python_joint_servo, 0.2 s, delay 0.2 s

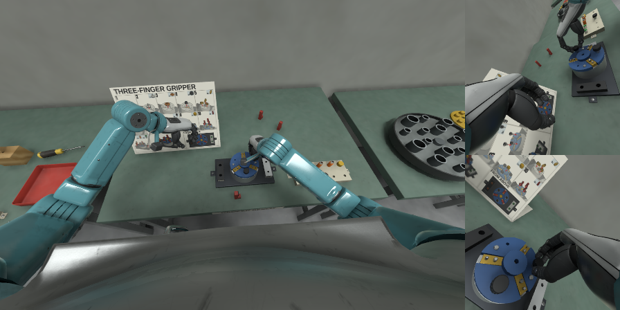R joints 19 23 -43 112 3 -81 45, 428 -119 103, 0 1 -100, 100 4 0, 15, tips 15 31 124, 23 62 126, 6 61 125. L joints 31 29 -31 104 49 -75 -12, 466 139 171, 0 0 -100, -65 76 0, 30, tips 15 -24 124, 24 -70 125, 6 -69 125. Torso joints 458. Base. Camera 96 -6 650, 53 -4 -85, -8 -100 0
right.servo_j([0.328, 0.397, -0.749, 1.957, 0.048, -1.406, 0.793])
right.gripper.move(0.015)
right.move_thumb(0.015, 0.031, 0.124)
right.move_index(0.023, 0.062, 0.126)
right.move_middle(0.006, 0.061, 0.125)
left.servo_j([0.540, 0.509, -0.547, 1.818, 0.863, -1.315, -0.214])
left.gripper.move(0.030)
left.move_thumb(0.015, -0.024, 0.124)
left.move_index(0.024, -0.070, 0.125)
left.move_middle(0.006, -0.069, 0.125)
torso.move(0.458)
base.move(0.000, 0.000, 0.000)

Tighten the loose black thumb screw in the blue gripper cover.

right.servo_j([0.315, 0.294, -0.745, 1.924, -0.118, -1.543, 0.935])
right.gripper.move(0.001)
right.move_thumb(0.015, 0.032, 0.124)
right.move_index(0.023, 0.061, 0.125)
right.move_middle(0.006, 0.060, 0.125)
left.servo_j([0.539, 0.511, -0.546, 1.817, 0.865, -1.313, -0.216])
left.move_middle(0.006, -0.070, 0.125)
